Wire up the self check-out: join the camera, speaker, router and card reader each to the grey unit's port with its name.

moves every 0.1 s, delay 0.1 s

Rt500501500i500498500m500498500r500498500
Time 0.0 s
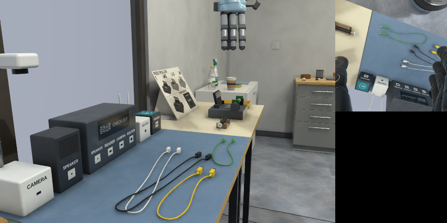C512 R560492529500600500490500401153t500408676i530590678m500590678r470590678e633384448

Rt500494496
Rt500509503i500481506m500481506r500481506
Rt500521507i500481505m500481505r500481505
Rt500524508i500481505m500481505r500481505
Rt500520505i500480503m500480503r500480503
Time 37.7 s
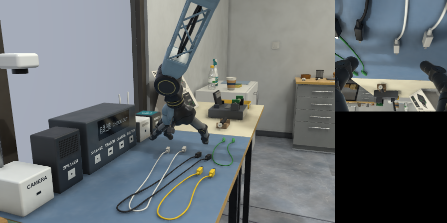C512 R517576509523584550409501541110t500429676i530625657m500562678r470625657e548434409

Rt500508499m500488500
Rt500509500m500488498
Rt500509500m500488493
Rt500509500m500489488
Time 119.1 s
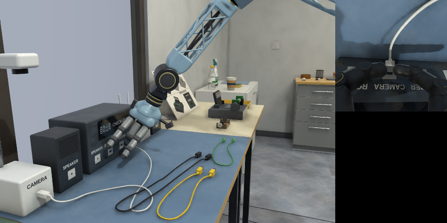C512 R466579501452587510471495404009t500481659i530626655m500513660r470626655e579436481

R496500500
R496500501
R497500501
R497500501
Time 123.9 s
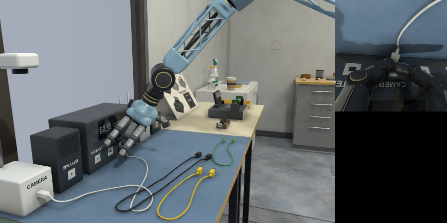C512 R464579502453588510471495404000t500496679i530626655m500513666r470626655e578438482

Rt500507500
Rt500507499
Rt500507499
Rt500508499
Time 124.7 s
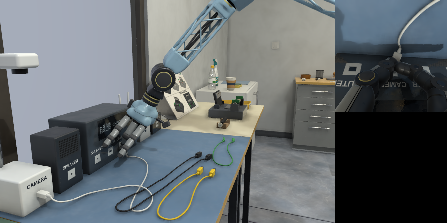C512 R464579502453587510471495404000t500501682i530626655m500516668r470626655e578438482

R501500498
R503499498t500509497
R504499497t500509497
R506498498t500509497
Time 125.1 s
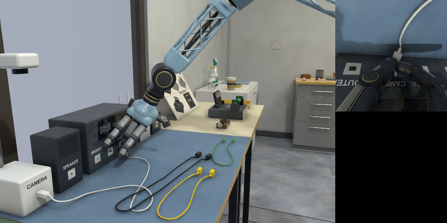C512 R464578501452587510471495404000t500502683i530626655m500517669r470626655e579436481

R507498498
R507497498
R507498498
R507498498
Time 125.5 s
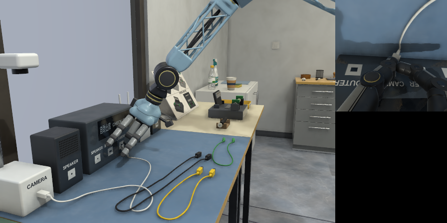C512 R467577501452587510471495404000t500502683i530626655m500518669r470626655e580434480

R508498499
R507498499
R506500499
R504500499
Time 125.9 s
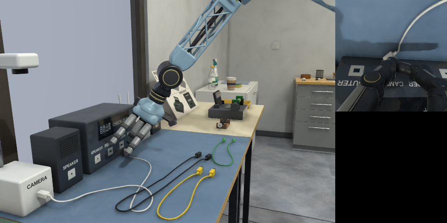C512 R470577500452587510471495404000t500502683i530626655m500518669r470626655e581432480

hold
R501499500
hold
hold
hold
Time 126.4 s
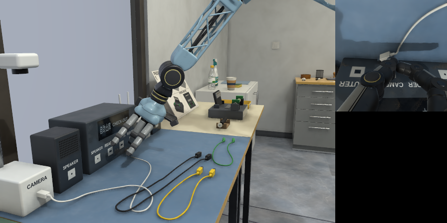C512 R471577500452587510471495404000t500502683i530626655m500518669r470626655e581431480

R499500501t500476505i500499502m500513491r500499501
R498501502500499500500t500438503
R497502503499499500500t500417492
R497502504499499500500t500435489r500499501
R496503504499498500500
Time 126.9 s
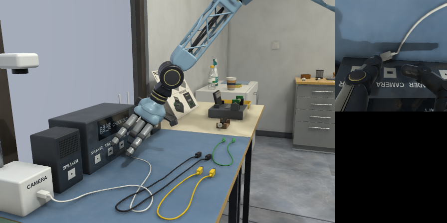C512 R470577501452587509472495404048t500457688i530626656m500528660r470625656e582433481

R496503504499498500500t500487493
R496504505t500500497
R496504505499499500500t500507498
R496504504499499500500t500510499
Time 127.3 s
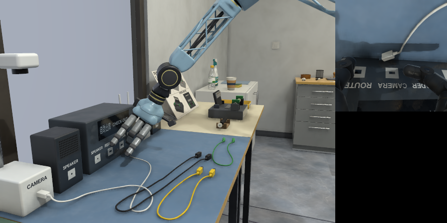C512 R468579503452588507474493404084t500423676i530625657m500530660r470625657e584438487

R496504505499499500500t500511499
R496504502499499500500t500511500
R497505502499499500500t500512500
R498504502t500512500
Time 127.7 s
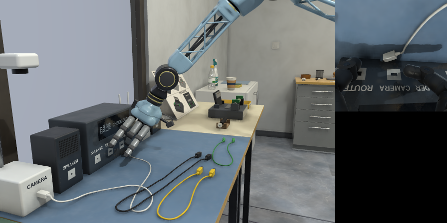C512 R467580504453588505475492403072t500436676i530625657m500530660r470625657e584442491

R498505502t500512500
R498506500t500510500
R498506500t500505500
R499506500t500501500
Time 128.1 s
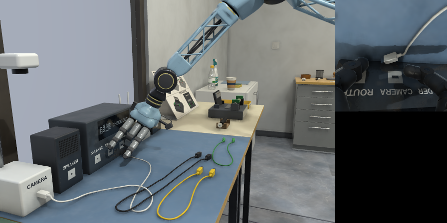C512 R466583505453588504476492403059t500449676i530625657m500530660r470625657e584444491

R498506500t500498500
R499506500t500496500
R499507500t500485501m500498500r500499501
R499508500t500489501i500496503m500495498r500494505
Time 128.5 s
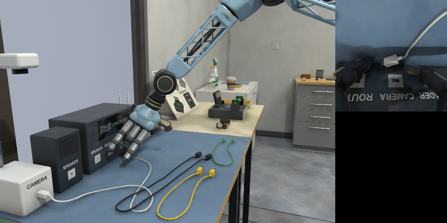C512 R465584505453588505475492403058t500449675i530625657m500530660r470625657e582445491

R499509501t500491501i500492507m500494498r500493506
Rr500492506
Ri500492506r500492506
Ri500492506r500492506
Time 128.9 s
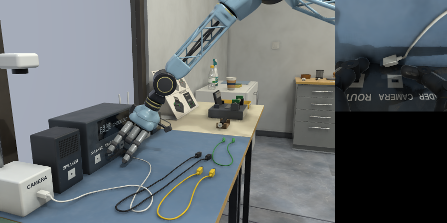C512 R465584504453588506475494403055t500447675i530619662m500525658r470618662e581444489

Ri500492506r500492505
Ri500492505r500492505
Ri500493505r500492505
Rt500493502i500496502r500492505
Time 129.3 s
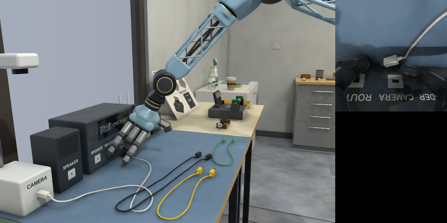C512 R465584505453588507475494403055t500447675i530608670m500525658r470607670e580444489

Ri500496502r500492505
Ri500500499r500493504
hold
hold
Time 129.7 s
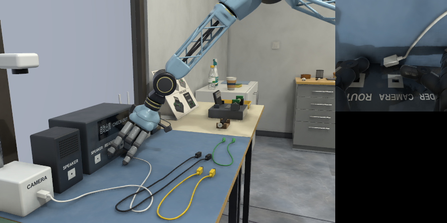C512 R465584505453588507475494403055t500447675i530600675m500525658r470599675e580444489

hold
Rr500499500
hold
Rr500499500
Rr500498501
hold
hold
hold
hold
hold
Rr500499500
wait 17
R500506501
R500504501
